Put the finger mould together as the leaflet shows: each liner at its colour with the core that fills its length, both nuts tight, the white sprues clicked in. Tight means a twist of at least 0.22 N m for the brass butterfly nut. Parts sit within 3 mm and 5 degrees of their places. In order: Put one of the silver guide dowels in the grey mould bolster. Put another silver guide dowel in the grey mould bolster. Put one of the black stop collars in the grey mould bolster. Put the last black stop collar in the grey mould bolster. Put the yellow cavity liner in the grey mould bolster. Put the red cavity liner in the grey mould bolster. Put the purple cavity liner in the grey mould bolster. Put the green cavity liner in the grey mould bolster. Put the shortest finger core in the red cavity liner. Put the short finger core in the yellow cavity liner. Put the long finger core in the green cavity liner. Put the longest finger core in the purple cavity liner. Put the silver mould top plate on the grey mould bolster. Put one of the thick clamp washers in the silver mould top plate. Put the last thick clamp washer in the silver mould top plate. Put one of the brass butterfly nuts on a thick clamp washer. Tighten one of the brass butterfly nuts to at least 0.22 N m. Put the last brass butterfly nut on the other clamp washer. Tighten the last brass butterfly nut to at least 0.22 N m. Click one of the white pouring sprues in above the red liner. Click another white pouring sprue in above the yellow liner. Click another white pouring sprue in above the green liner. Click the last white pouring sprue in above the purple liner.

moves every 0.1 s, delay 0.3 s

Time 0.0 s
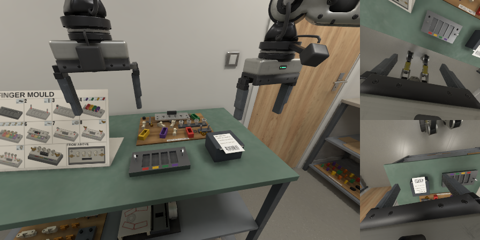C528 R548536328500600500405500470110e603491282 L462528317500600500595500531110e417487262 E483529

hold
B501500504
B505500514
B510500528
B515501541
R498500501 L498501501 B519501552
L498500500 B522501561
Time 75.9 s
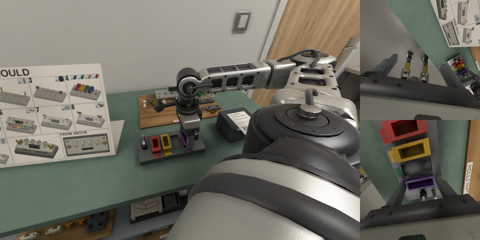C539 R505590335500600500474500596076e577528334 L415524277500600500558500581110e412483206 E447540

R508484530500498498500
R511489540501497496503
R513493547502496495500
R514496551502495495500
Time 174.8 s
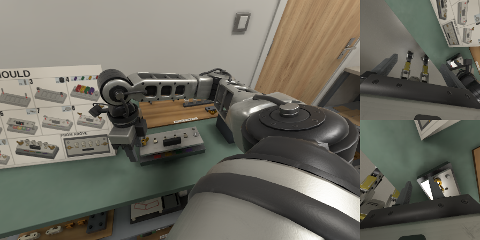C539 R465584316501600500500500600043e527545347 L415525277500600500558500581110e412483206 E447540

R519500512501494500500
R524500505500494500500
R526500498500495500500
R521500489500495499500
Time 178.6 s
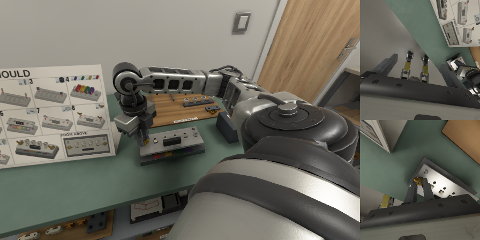C539 R469584325500600500556500583015e536543348 L415525277500600500558500581110e412483206 E447540

R500501500500518500500
R500500500500496500500
hold
hold
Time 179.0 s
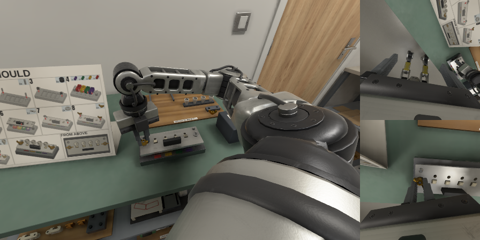C539 R469584325500600500586500552016e537543348 L415525277500600500558500581110e412483206 E447540

hold
hold
R500500500500510500500
R500500500500519500500
R500500500500515500500
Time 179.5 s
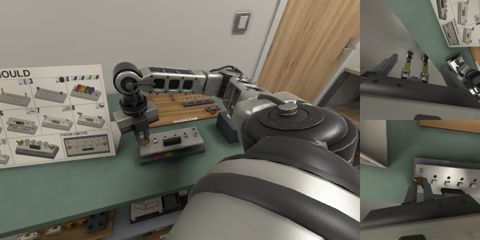C539 R469584325500600500583500556015e536543348 L415525277500600500558500581110e412483206 E447540

hold
hold
R500500500500502500515
R500500500500502500514
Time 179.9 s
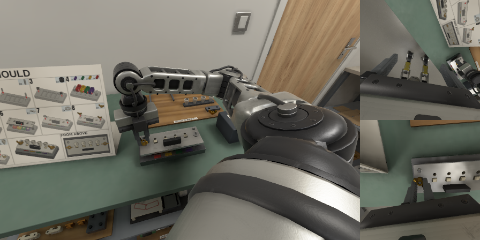C539 R469584325500600499591500542016e537543348 L415525277500600500558500581110e412483206 E447540

hold
hold
hold
hold
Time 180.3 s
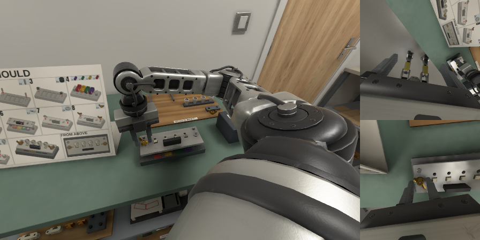C539 R469584325500600499592500540030e537543348 L415525277500600500558500581110e412483206 E447540

R500493500
R500485501
R502480501
R506480504500501500500
R516485514500503500500
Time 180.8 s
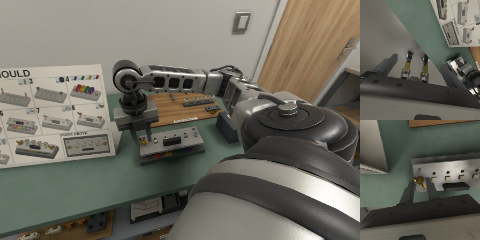C539 R469581325500600500592500540030e536542348 L415525277500600500558500581110e412483206 E447540

R527492523500505499521
R535497528500507499500
R540499529500508500500
R542498530500509500500
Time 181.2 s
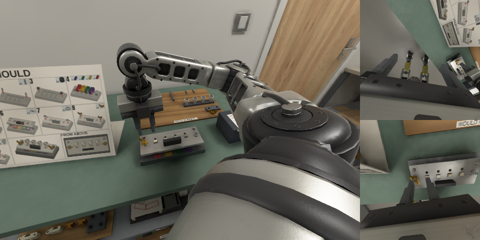C539 R476574331500600500593500536049e544538348 L415525277500600500558500581110e412483206 E447540

R542497532500509500500
R541498532500509500500
R540500531500509500500
R540501532501510499500
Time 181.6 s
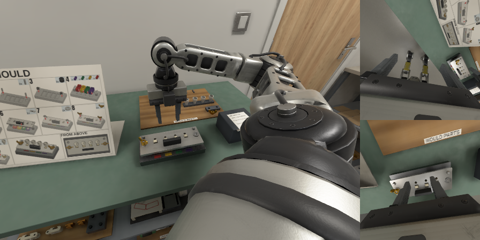C539 R494573345500600499597500523051e565531341 L415525277500600500558500581110e412483206 E447540

R540501533501510499500
R540502533500509500500
R539504533500509500500e514494487
R538505533501509500500e510496490
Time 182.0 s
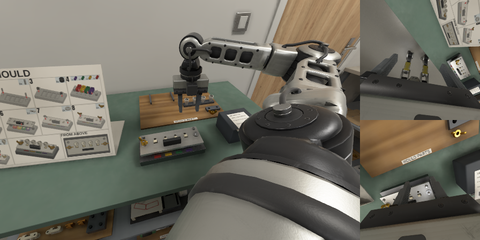C539 R509573358500600500599500510051e576525335 L415525277500600500558500581110e412483206 E447540

R536507531501508500500
R531512526500507499500
R525517520500506499500
R516522514501504500500
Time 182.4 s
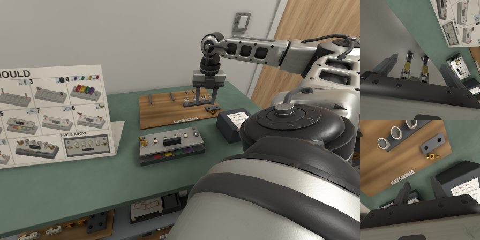C539 R526575373500600500600500496051e583521328 L415525277500600500558500581110e412483206 E447540

R510524508501502500500
R504518503
R501510501
hold
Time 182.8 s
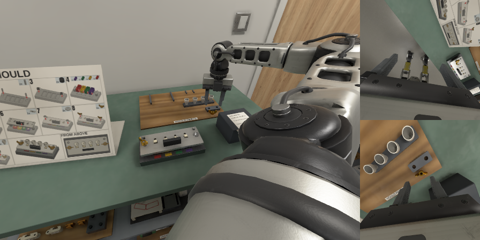C539 R536584381500600500599500489051e583520327 L415525277500600500558500581110e412483206 E447540

hold
R499500500
hold
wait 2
R501507500500501500500
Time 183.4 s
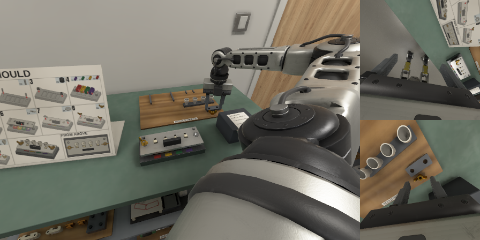C539 R537588382500600500599500489051e583520328 L415525277500600500558500581110e412483206 E447540

R502513501
R501513501
R500509500
hold
R500501500
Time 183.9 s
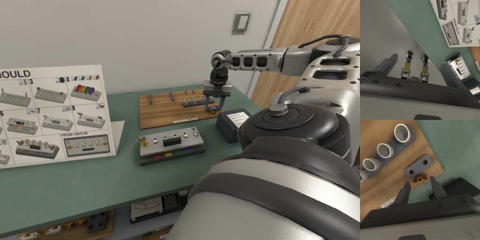C539 R537591382500600500599500488051e583520328 L415525277500600500558500581110e412483206 E447540

hold
R500500500500500500476
hold
hold
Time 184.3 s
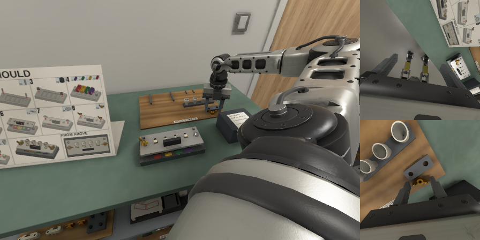C539 R537593382500600500599500488051e582521329 L415525277500600500558500581110e412483206 E447540

hold
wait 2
R500493500
R498485500
R496478497
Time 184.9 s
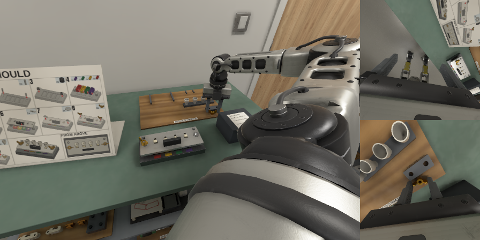C539 R537593382500600500599500488038e582520329 L415525277500600500558500581110e412483206 E447540

R495475493
R494476488
R492479483
R489483479e505499494
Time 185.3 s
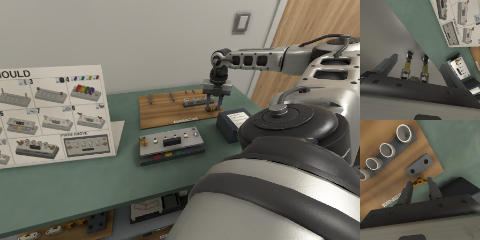C539 R536586381500600500599500488038e584519327 L415525277500600500558500581110e412483206 E447540

R486486476e505502495
R485489474
R483494471
R481499464
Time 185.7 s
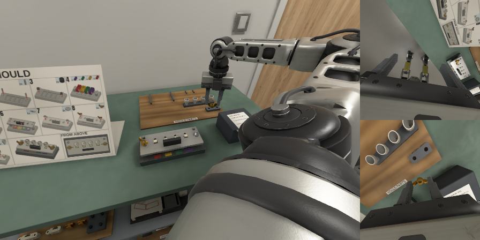C539 R532577373500600501599500488038e586518324 L415525277500600500558500581110e412483206 E447540

R479501459
R478503457
R478505458
R480507463
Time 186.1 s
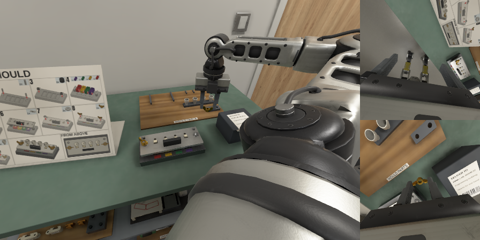C539 R525575360500600501599500488038e587518323 L415525277500600500558500581110e412483206 E447540

R484507470
R490506482
R495505493
hold
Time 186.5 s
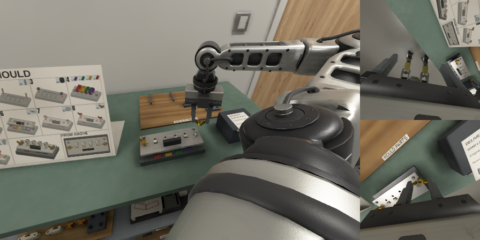C539 R516577342500600501599500488038e586518324 L415525277500600500558500581110e412483206 E447540

R500501500
hold
hold
hold
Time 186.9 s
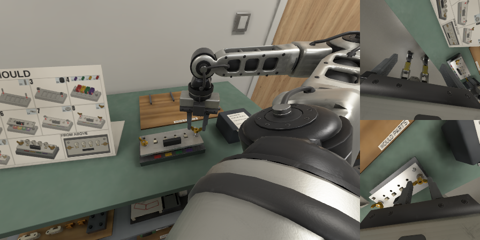C539 R514579337500600500599500488038e585519326 L415525277500600500558500581110e412483206 E447540

R500501500
R500502500
R500503500
R500504500
R501505501
R501505501
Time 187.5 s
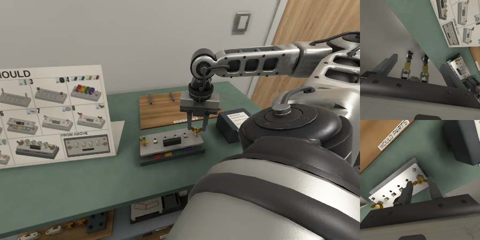C539 R514579337500600500599500488038e585519326 L415525277500600500558500581110e412483206 E447540

R501504500
hold
hold
R501504500499523499500
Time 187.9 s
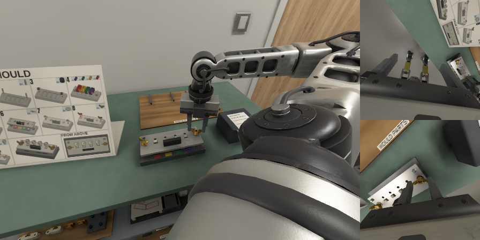C539 R514581338500600500599500488038e585518326 L415525277500600500558500581110e412483206 E447540

R501503500499545499500e500502501
R501503500500552499500
R501503500500549499500
R501503500499531500500
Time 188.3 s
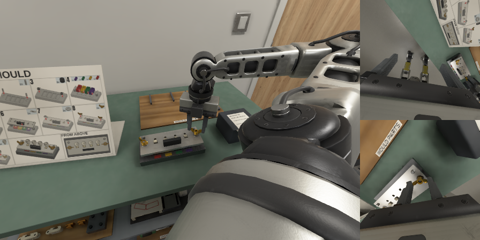C539 R514581338500600500590500456038e585518326 L415525277500600500558500581110e412483206 E447540

R501503500499511500514
R501503500500502499509
hold
R500500500500500500500
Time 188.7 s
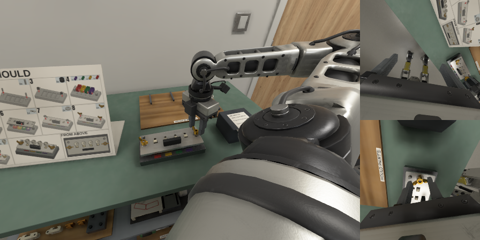C539 R514581338499600500561500421038e585518326 L415525277500600500558500581110e412483206 E447540

R499500500500497500500
R500500500500479500500
R500500500500459500500e500502500
R500500500500450500500
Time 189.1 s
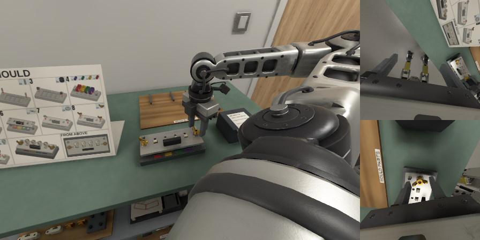C539 R514581337500600500562500421047e584518326 L415525277500600500558500581110e412483206 E447540

R499500500500448500500
R499499500500449500500
R500499500500449500500
R500500500500449500500e501503500
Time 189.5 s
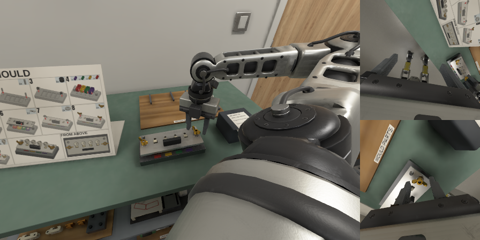C539 R514581337500600500598500480047e584518326 L415525277500600500558500581110e412483206 E447540

R500501500500452500500
R500501500500470500500
hold
R500499500500499500500
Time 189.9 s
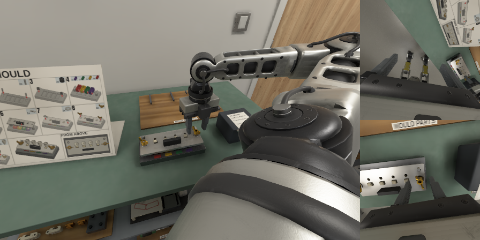C539 R513581337500600500589500545047e584519326 L415525277500600500558500581110e412483206 E447540

hold
R500501502500500500496
R498503512500498500500
R498505522500496500500
